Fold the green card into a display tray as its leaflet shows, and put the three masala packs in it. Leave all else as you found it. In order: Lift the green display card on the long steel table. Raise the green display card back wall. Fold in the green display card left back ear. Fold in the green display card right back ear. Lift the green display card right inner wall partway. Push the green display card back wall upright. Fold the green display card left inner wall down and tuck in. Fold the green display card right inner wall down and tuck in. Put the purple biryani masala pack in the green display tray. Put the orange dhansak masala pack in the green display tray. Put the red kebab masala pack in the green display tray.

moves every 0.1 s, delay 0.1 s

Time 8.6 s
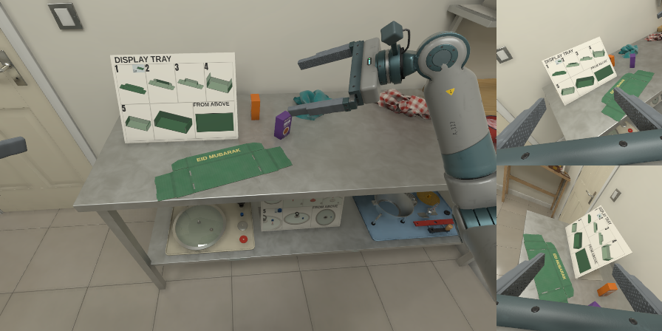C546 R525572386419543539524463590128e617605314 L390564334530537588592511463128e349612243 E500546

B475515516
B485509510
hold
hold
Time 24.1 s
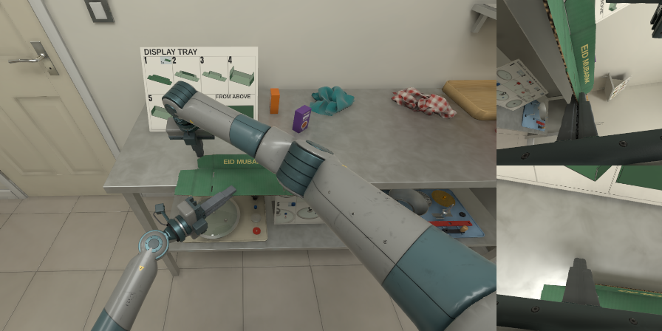C546 R457643402500595531600500501000e527588333 L487648369573500568500400500001e413658242 E500546

R508495460
R514494466e526507503
R519492471e529499506
R525493478e531498506
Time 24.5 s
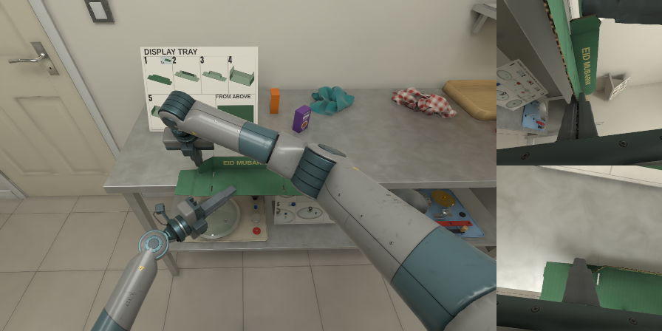C546 R458642390499595532600500502000e536591334 L487648369573500568500400500001e413658242 E500546

R528494484
R530497492
R530499499
R528501505
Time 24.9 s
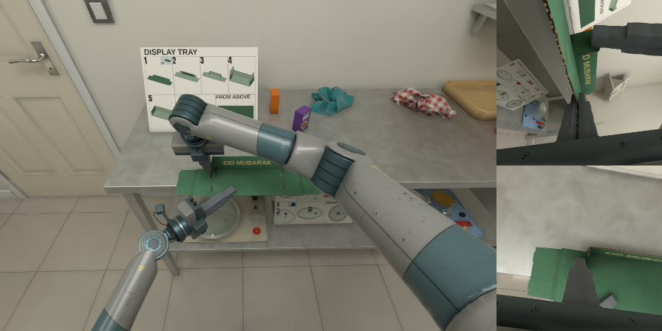C546 R467640384499595532600500502000e548592336 L487649369573500568500400500001e413658242 E500546

R524502509
R518503510
R513503510
R507501507
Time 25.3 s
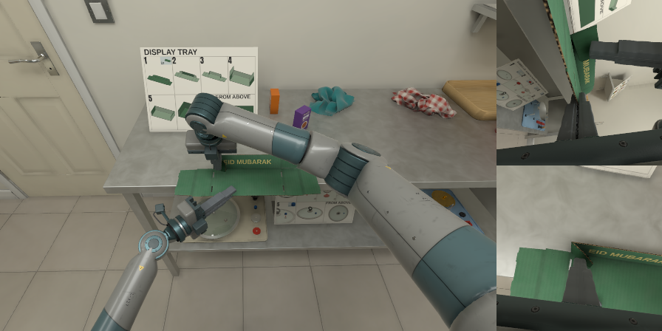C546 R474641387499595531600500502000e553592336 L487649369573500568500400500001e412658242 E500546

R506498504500498500500
R515484499501489501500
R529471496502479501500
R544465499503471502500
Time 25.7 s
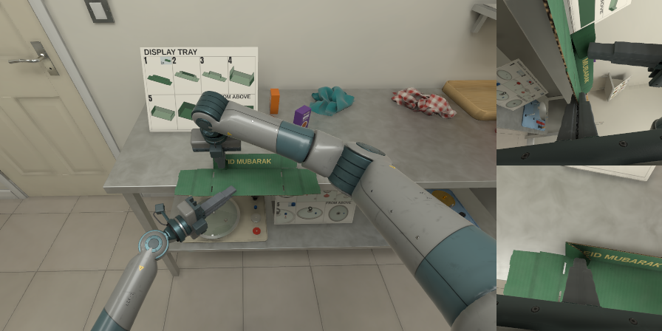C546 R477641388498595531600500505000e556592337 L487649369573500568500400500001e413658242 E500546

R554469505503467502500
R560477513503465502500
R562484518502464502500
R563491521502464502500
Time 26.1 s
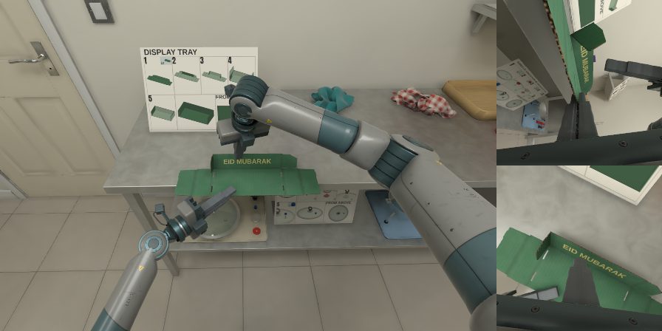C546 R492631390486594532592501538000e577587336 L486648369573500568500400500001e412658242 E500546

R563497523502465502500
R563502525503465502500
R562505526503466503500
R561510526503468502500
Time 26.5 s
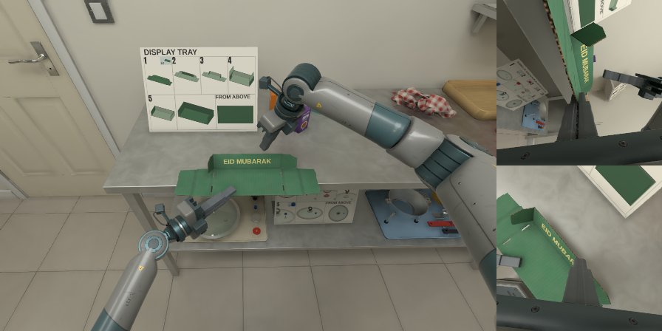C546 R512629397473593525570502571000e597584331 L486648369573500568500400500001e412658242 E500546

R557514524503473502500
R541519515503481501500
R524523505
R510525498501496500500
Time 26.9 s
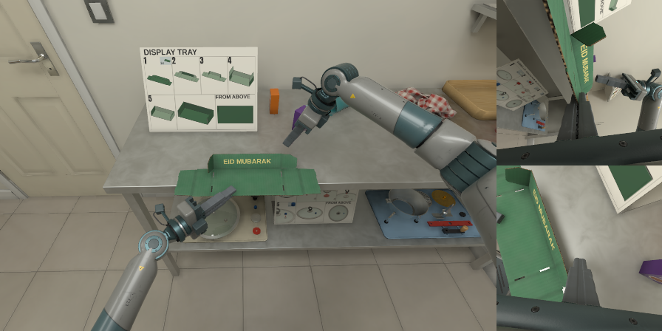C546 R530634405463591517544501590000e606584327 L486648369573500568500400500001e412658242 E500546

R505525492
R504520477
R505512464
R503502458
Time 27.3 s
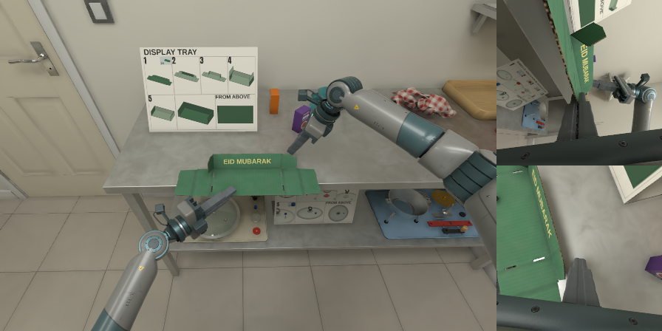C546 R533642403463591516541500591000e609588324 L487648369573500568500400500001e412658242 E500546

R499494461
R491491467
R484491473
R477492480
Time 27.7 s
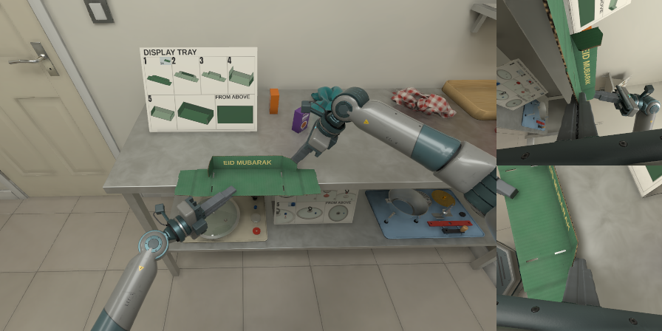C546 R533642391463591517541500591000e616590318 L486648369573500568500400500001e412658243 E500546

R472493485
R470496493
R471499499
R475501505
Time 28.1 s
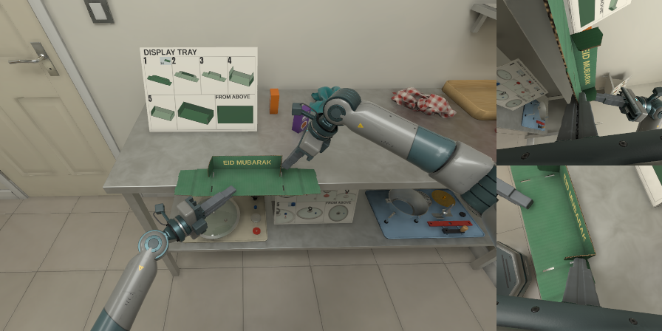C546 R525640386463591517541500591000e614590320 L486648369573500568500400500001e412658243 E500546

R479502508
R485503508
R489503507
R494502505
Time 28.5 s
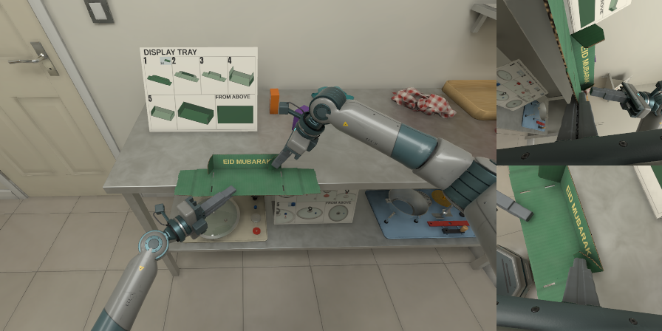C546 R518641389463591516541500591000e607591324 L486648369573500568500400500001e412658242 E500546

hold
hold
hold
hold
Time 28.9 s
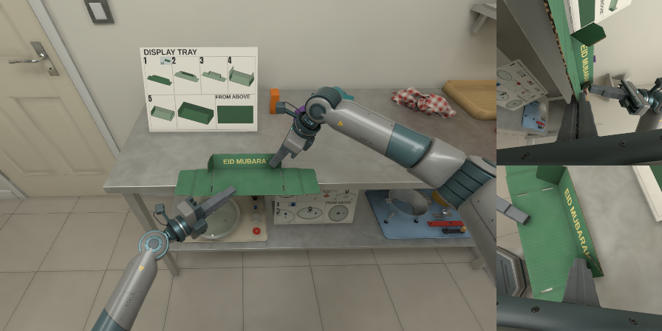C546 R517642390463591516541500591000e606591324 L486648369573500568500400500001e412658242 E500546

R501488487
R501476476
R502462472
R506457474500499501500 L500498499
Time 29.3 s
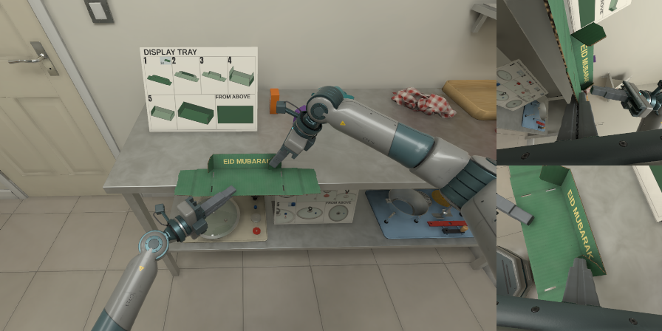C546 R517637385463591517541500591000e609589323 L486648369573500568500400500001e412658242 E500546

R521461481501495504500 L500492499
R537470487501491507500 L500485500
R551481491502488510500 L500479499
R557489493503487512500 L500476499
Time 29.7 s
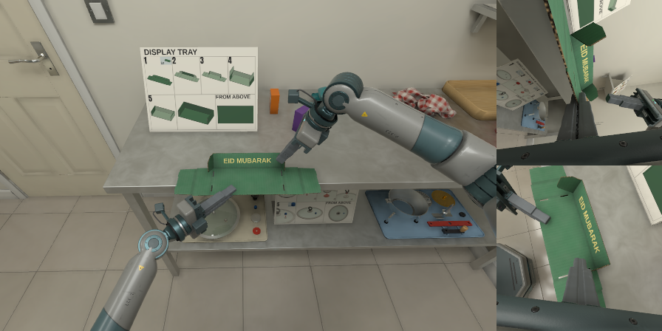C546 R525626380458589516536501593000e621585317 L487646369573500568500400500001e412658243 E500546

R560497495503487512500 L500476499
R559503496503487512500 L500477499
R557512497503487512500 L500483500
R554520498503487512500 L499490500
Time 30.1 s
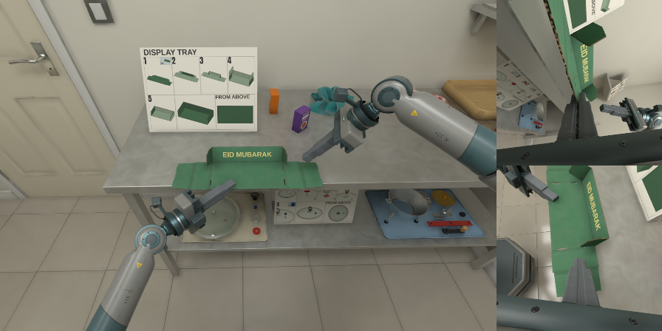C546 R541625379446583512523501597000e631586307 L486640369573501568500400500001e411658244 E500546

R545532499503488510500
R533540499502491508500 L499498499
R515543498
R499538498501497502500
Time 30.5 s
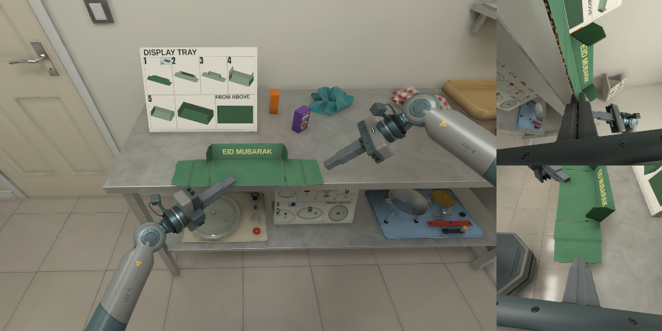C546 R557634378435576506510501600000e637591298 L486637370573500568500400500001e411658245 E500546

R483526498
R473511499
R475489499
R480469499
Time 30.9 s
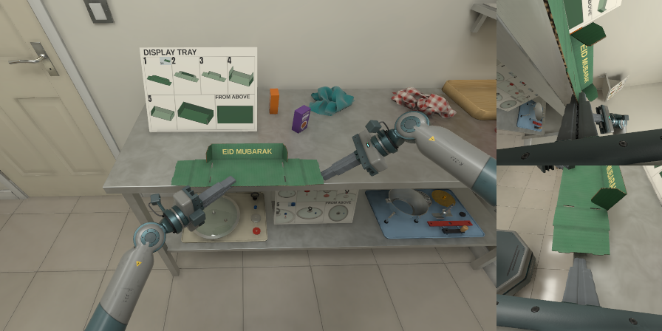C546 R554644378433574505507500600000e634596297 L486637370573500568500400500001e412658245 E500546

R483454499
R478447498
R471446499
R465450499
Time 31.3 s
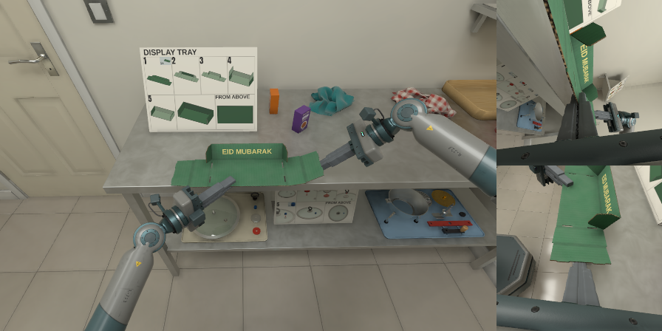C546 R547630378433574505507500600000e633591302 L486637370573500568500400500001e412658245 E500546

R458460498
R453470498
R451482498
R452489499 L499500499
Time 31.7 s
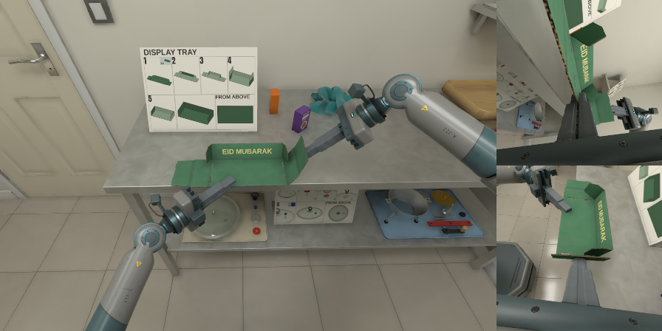C546 R536619378433575505507500600000e629588308 L486637370573500568500400500001e412658245 E500546

R459483502 L500505499
R468473507500500500519 L500512499
R474479518500499498500 L500518499
R475494527500498495524 L499520499
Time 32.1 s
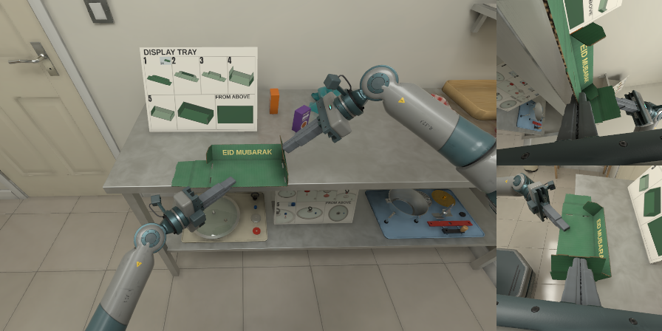C546 R521612380434575505507500600019e620586317 L486640370573500568500400500001e412658244 E500546

R475513531500497492500 L499520499
R476525530500497491519 L499519499
R477533526500496490500 L499515499
R478538522501496490504 L500510499
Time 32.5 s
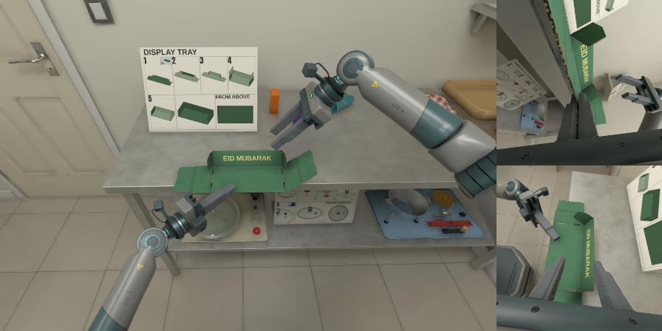C546 R513616389440580502504501600058e606584327 L486646369573500568500400500001e411658243 E500546

R479540519501497490500 L500505499
R480542516501497491500
R479542510
R478543505
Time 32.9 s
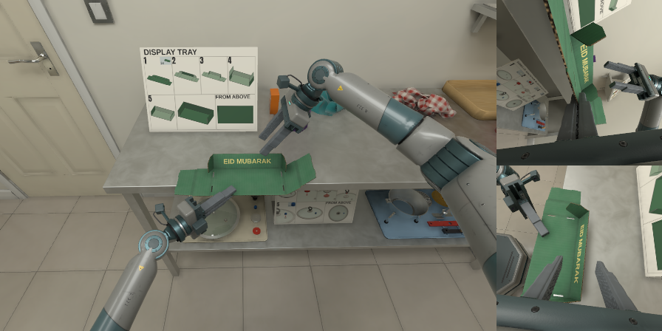C546 R506629396448585499499501600062e594586332 L486648369573500568500400500001e412658242 E500546

R476542501
R477540499501500499500
R483529494
R491514490501500500484
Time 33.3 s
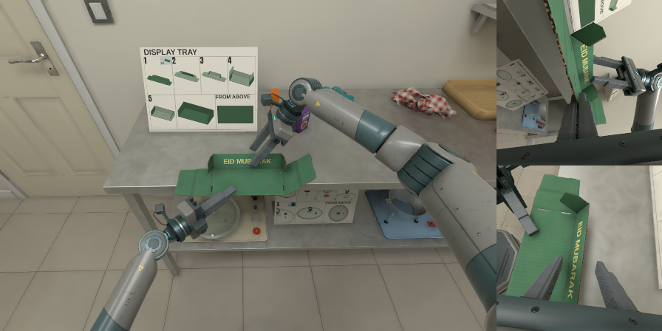C546 R500642397450586499499501600062e588590332 L486648369573500568500400500001e412658242 E500546

R497501487500500500500
R500493487500500500472
R500491489
R500493491
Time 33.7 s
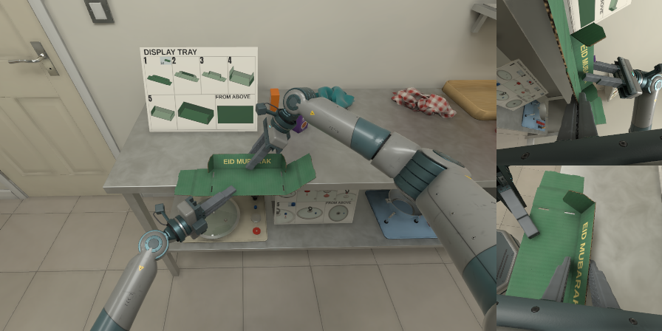C546 R497645394450586499499500600026e589592331 L486648369573500568500400500001e412658242 E500546

R500495494
hold
hold
R500498498500500500484
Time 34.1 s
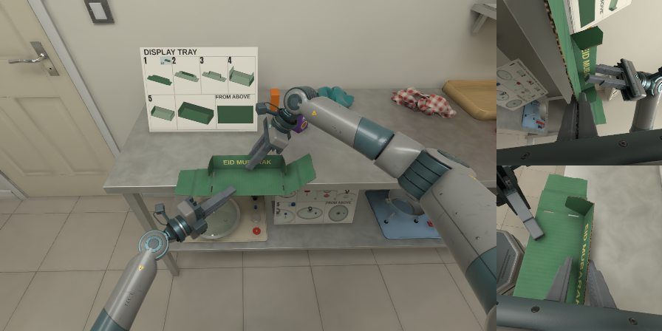C546 R498643392450587499499500600026e590592331 L486648369573500568500400500001e412658242 E500546

hold
hold
hold
R500499499500500500490
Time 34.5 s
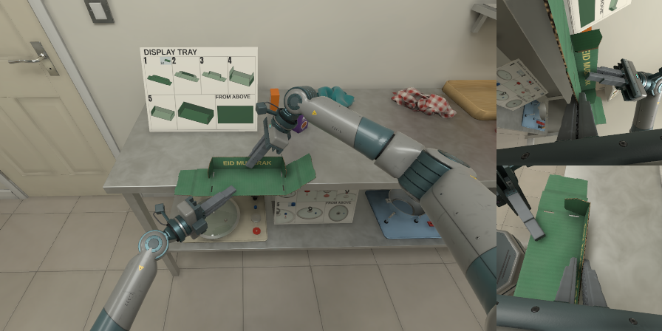C546 R497643391450587499499500600010e590592331 L486648369573500568500400500001e412658242 E500546

hold
hold
hold
L497499496500500500519
L493499492
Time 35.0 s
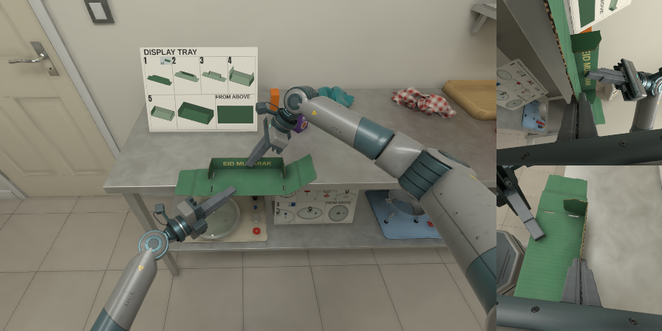C546 R497643391450587499499500600001e590592331 L486648369573500568500400500001e412658242 E500546

L486499485
L480499480
L476499476
L474500476
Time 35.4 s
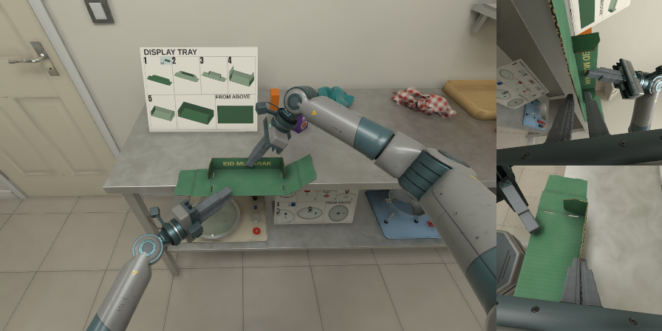C546 R497643391450587499499500600001e590592331 L483649366573500568500400500020e409657239 E500546

L469508481
L463516487500500500497
L457519494500500500507
L453518499500500500505
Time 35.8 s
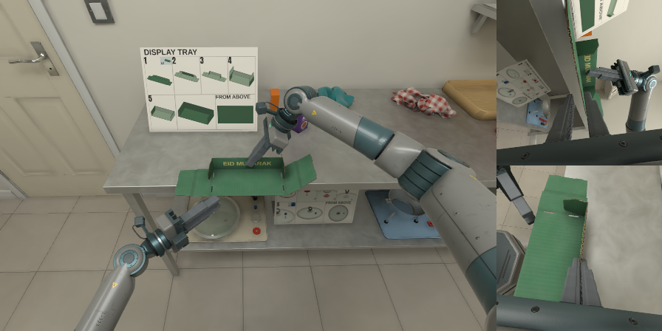C546 R497643391450587499499500600001e590592331 L473651360573500568500400500020e403655231 E500546

L451514505
L451509510
L457503520
L466498527500499501500
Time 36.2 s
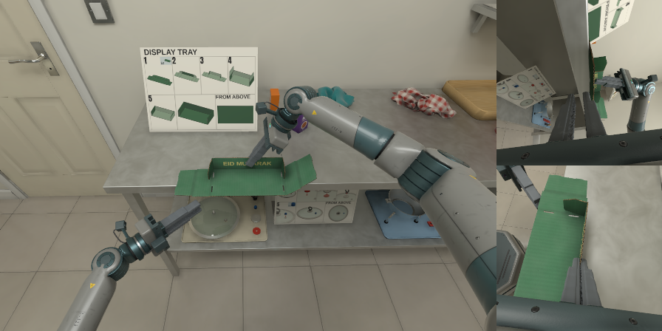C546 R498643391450587499499500600001e590592331 L458656361573500568500400501015e398654230 E500546

L478489523500497505500
L488482513500496511503e473489511
L495478504500498519500e455478510
L497477500500501525504e444469517
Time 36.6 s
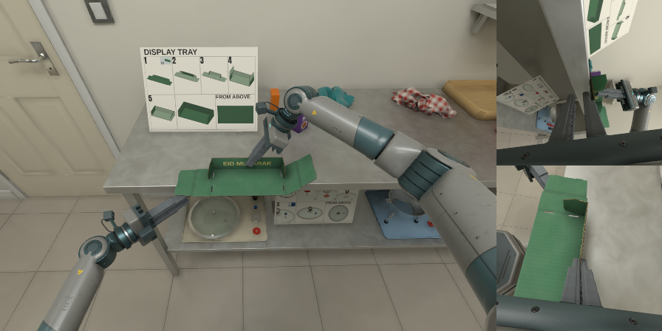C546 R498643391450587499499500600001e590592331 L449654368572504569505400501017e392651236 E500546

L498480499500504525500
L499484499499505522504
L500487499498505519500
L500488499498505518503
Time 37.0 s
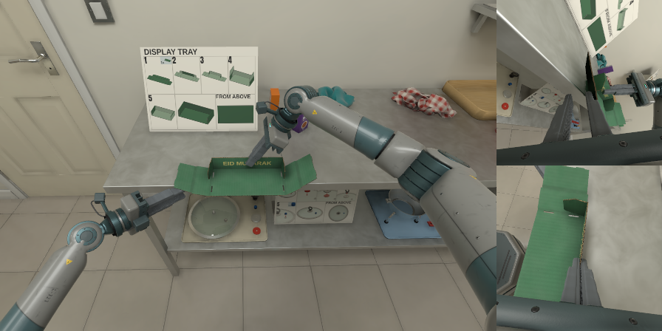C546 R498643391450586499498501600001e591592331 L448648368570525567533406501024e374640243 E500546

L501489499497506517500
L501489499497506517503
L502488499497506517500
L502488500497505517503
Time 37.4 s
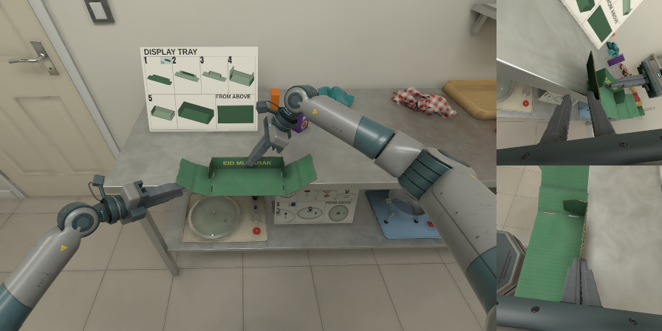C546 R498642391450586498498501600001e590592331 L448645368568539562549413501030e370636249 E500546

L502489500496505517500
L502489499496504517503
L503489499496504517500
L504488499495504518506
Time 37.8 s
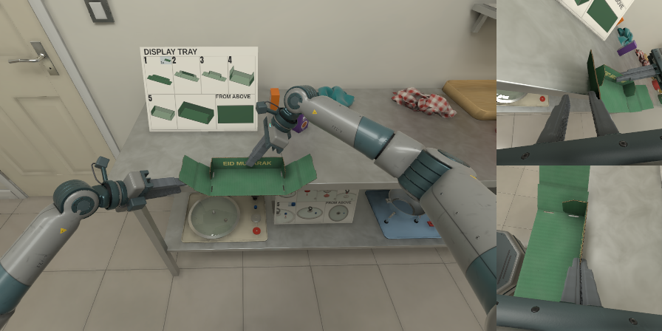C546 R498643391450586499498501600001e590592331 L449642368562554557565424501036e366631259 E500546

R501500500 L506486501494505522500
R501499502 L508484502493505527504
R501499506 L510481505493505531500
R501499509 L512480509493503533500
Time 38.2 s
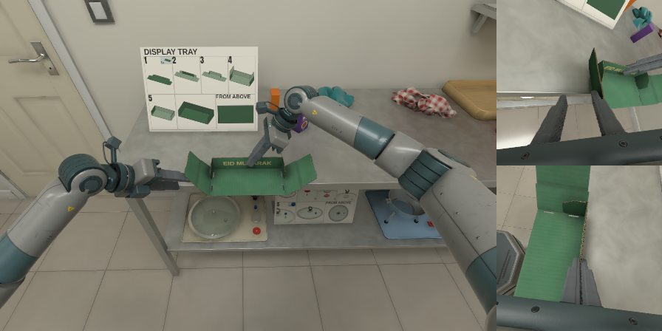C546 R498643392450587499499500600001e591592331 L450638368550571550581441501046e367625275 E500546

R500499512 L514480512494502533500
R500498514 L515481514496501532500e543462580
R500498516 L516483516497501531500e539454573
R500498517 L517485518499500528500e536447566
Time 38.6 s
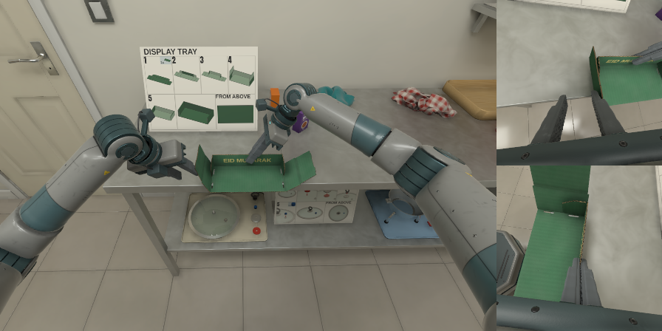C546 R497643395450586499498501600001e588591332 L455632372523587543597474501046e378616301 E500546

R500498518 L522491524500500520500e531449554
R500499518 L526498529e525456541
R500499517 L526506532500500504500e521468529
R499499516 L524512531e521482520
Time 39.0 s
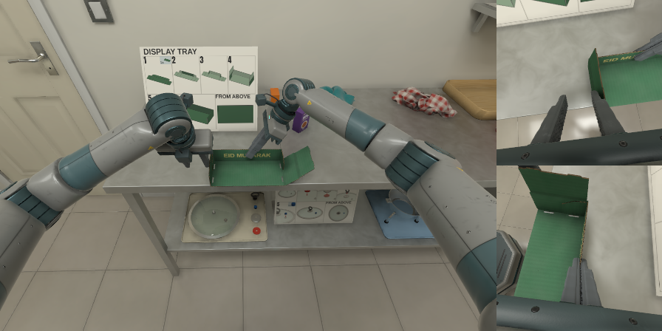C546 R498643402450586499499501600001e582588334 L462630381499591542600500501045e390597322 E500546

R498499513 L520518529e520496512
R498499512 L517523525e519504507
R499499509 L512526519
R499499506 L509526511501500500503
